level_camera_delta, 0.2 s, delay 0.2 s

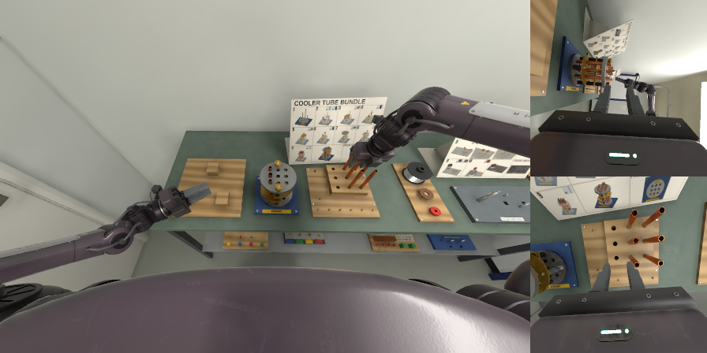R 333 509 393, 0 97 24, 100 1 -1, 30. L -197 511 289, 88 0 48, 0 -100 0, 28. Base. Head 0 56. Camera 1562, 0 83 56, 100 0 0

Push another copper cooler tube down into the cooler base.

R538501499500500500500 L500500500 B500500500
